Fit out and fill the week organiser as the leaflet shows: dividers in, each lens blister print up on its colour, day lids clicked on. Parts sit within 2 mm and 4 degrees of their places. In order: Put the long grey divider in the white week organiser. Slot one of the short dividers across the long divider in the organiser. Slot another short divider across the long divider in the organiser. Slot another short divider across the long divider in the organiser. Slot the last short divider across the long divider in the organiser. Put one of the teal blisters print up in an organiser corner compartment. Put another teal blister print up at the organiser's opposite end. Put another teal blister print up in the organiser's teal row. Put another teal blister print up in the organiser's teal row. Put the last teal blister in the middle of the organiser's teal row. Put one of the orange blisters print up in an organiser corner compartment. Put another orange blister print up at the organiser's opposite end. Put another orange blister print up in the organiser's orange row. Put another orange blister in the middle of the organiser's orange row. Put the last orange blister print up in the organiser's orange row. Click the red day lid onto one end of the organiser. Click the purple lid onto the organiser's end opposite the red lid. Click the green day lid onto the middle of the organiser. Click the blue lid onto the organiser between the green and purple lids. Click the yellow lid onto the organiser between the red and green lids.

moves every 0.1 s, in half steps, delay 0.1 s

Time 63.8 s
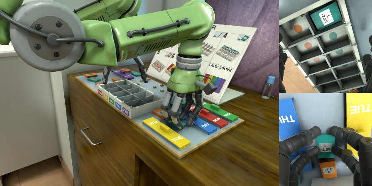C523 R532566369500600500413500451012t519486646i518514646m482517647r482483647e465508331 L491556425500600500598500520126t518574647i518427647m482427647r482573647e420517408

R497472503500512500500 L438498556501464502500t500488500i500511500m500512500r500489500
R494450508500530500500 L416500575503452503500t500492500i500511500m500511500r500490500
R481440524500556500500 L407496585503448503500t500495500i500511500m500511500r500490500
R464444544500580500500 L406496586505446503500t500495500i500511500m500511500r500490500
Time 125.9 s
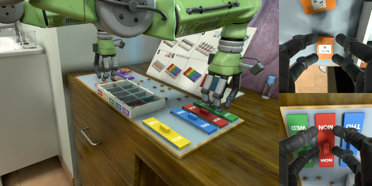C523 R560557379500600500419500441020t518482647i518518647m482518646r482482646e491496343 L470563448499600500558500418025t518522646i518481646m482481646r482519646e403499409

L499520498m500497501
L499518498
L498512501
hold
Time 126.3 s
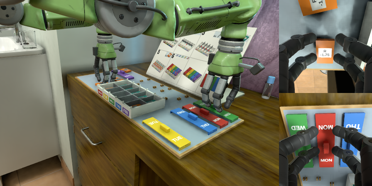C523 R560557379500600500419500441020t518482647i518518647m482518646r482482646e491496343 L470566448500600500558500419027t518522647i518478647m482478647r482522647e403500409

hold
hold
Lt500496500i500504500m500504500r500496500
Lt500495500i500505500m500505500r500495500
Lt500495500i500505500m500505500r500495500
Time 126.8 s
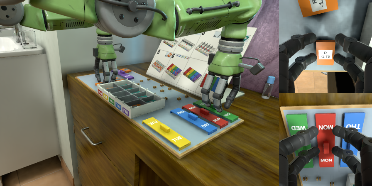C523 R560557379500600500419500441020t518482647i518518647m482518646r482482646e491496343 L470566448500600500558500418023t518520647i518480647m482479647r482520647e403500409

Lt500496500i500505500m500505500r500495500
Lt500496499i500505498m500506498r500494498
Lt500493497i500511496m500512496r500489496
L499498498t500491496i500514494m500516493r500484493
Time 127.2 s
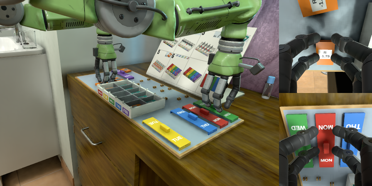C523 R560557379500600500419500441020t518482647i518518647m482518646r482482646e491496343 L470566448500600500558500418013t518515646i518485646m482483647r482517647e403500409

L499492498m500516494r500484494
L499478496t500497499i500504498m500515494r500485494
L502454493t500502501i500496502m500509497r500491497
Re501498502 L510440478t500506503i500491504m500503500r500497500e503492497
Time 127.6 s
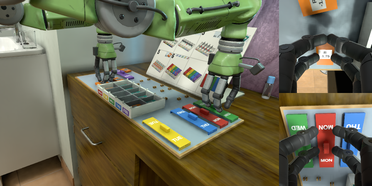C523 R560557379500600500419500441020t518482647i518518647m482518646r482482646e491496343 L470565448500600500558500418000t518508643i518495642m482483647r482517647e403499409

L530442446m500504500r500496500e510492494
L546456416500502500500e518492490
L557474398m500505499r500495499
L556496399
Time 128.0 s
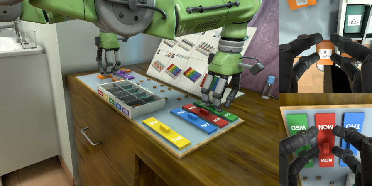C523 R560557379500600500419500442020t518482647i518518647m482518646r482482646e491495343 L475554438500600500558500418010t518514646i518487646m482483648r482517648e404497407

L548510414499502498500m500506498
L533516437r500494498
L515512469m500507497
Lr500493497
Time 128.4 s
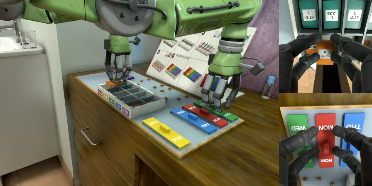C523 R560557378500600500419500441020t518482647i518518647m482518646r482482646e491496343 L485555421500600501557501418011t518514646i518487646m482483648r482517648e409496405

L497498500m500508497
Lm500508497r500492497
hold
Lm500509496r500491496
